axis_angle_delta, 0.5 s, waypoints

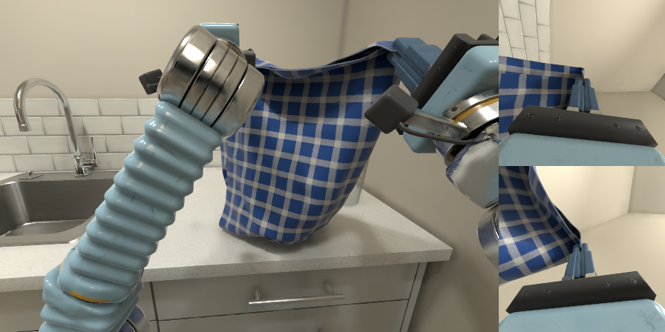R 192 362 1257, 5 82 57, -4 -57 82, 3. L -25 514 1277, 5 96 29, -1 -29 96, 3. Camera -21 95 1201, 9 95 -29, 100 -9 0

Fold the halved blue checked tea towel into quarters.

right position: -1.3 -2.9 6.3; rotation: 0.84 -0.08 -0.54 10.4; gripper: 0.0
left position: 1.6 0.8 6.9; rotation: 0.93 -0.07 -0.36 8.0; gripper: 0.0
